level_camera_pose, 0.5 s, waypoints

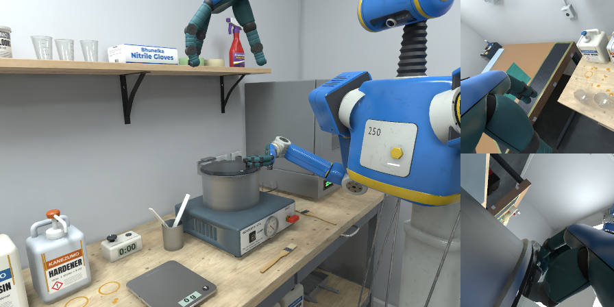R 58 258 1079, -93 0 -36, 36 0 -93, 21, tips 14 29 124, 22 66 125, 4 64 125. L -1 -49 512, 0 100 0, 93 0 38, 96, tips 15 12 123, 21 -106 124, 4 -106 125. Base. Camera 549, -1 21 98, 100 4 0
R515565520407500464536500407021t500500500i500500500m500500500 L500488378500600500593500538096t500500500i500500500m500500500 B500500500

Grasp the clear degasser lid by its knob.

R514562520407502464536496407005t505532487i498480493m501490496
